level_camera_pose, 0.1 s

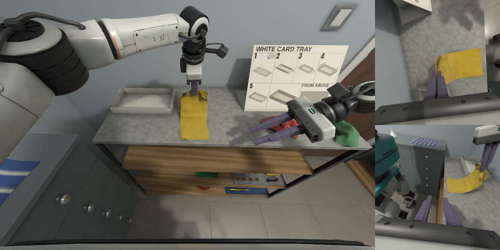R 228 346 258, -79 61 2, 3 1 100, 36. L 30 322 477, 6 95 31, -2 31 -95, 2. Base. Head 0 49. Camera 1354, 0 75 66, 100 0 0
R557586314421561502503501600036 L508581369506595531498531405002 B500500500 E500500

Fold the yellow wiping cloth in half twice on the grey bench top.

L507581369506595530498530405000 E501500
